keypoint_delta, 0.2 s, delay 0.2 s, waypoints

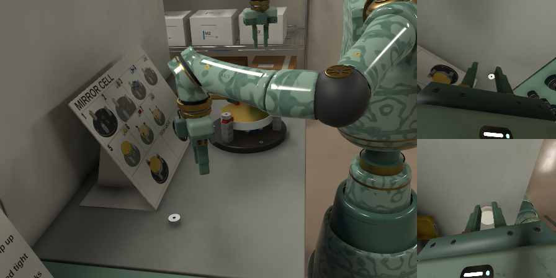R 152 429 1479, 0 100 -1, 100 0 8, 24. L -53 474 771, 1 100 0, 22 0 -97, 39. Base. Camera 587, -4 48 88, 100 8 0

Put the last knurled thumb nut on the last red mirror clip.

R500500500 L471517474516501503479501498 B500500499
